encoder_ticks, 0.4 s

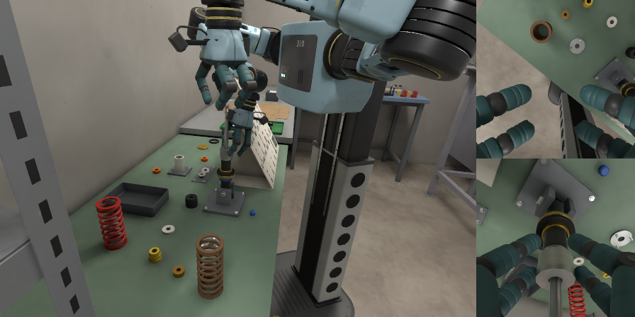R joints 106 13 -118 134 -111 68 -151, 295 -17 197, 27 3 -96, -11 99 0, 23, tips 19 -21 131, 19 19 130, -19 26 131, -19 -26 131. L joints 104 66 -83 117 -75 105 -25, 400 260 396, 0 0 -100, 20 -98 0, 37, tips 19 26 111, 19 -26 111, -19 -26 111, -19 26 111. Torso joints 745. Base. Camera 522 731 511, -29 -87 -40, -95 30 3
3259,2191,703,3574,781,2826,332,23,19,-21,131,19,19,130,-19,26,131,-19,-26,131,3233,2803,1109,3381,1191,3245,1763,37,19,26,111,19,-26,111,-19,-26,111,-19,26,111,745,0,0,2048

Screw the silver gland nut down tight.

3249,2176,712,3558,794,2846,383,27,19,-22,131,19,22,130,-19,16,130,-19,-16,130,3233,2803,1108,3380,1191,3245,1762,37,19,26,111,19,-27,111,-19,-27,110,-19,26,111,745,0,0,2048
